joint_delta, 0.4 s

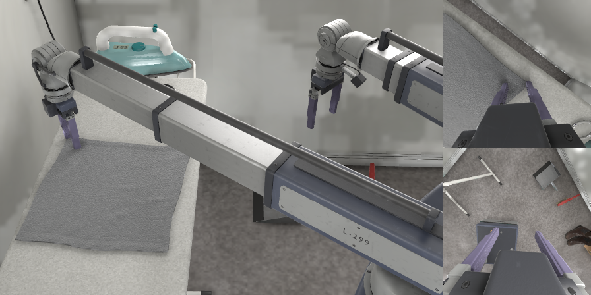R joints 4 18 51 0 -90 -4, 516 -203 893, 0 0 -100, 0 -100 0, 80. L joints 10 232 218 0 -90 75, 885 318 894, 0 0 -100, 100 -9 0, 40. Torso joints 642. Camera -88 698 1760, 54 -49 -68, -68 -73 -1

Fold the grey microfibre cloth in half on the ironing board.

R501500500500500499500 L500499499502503500501 T502
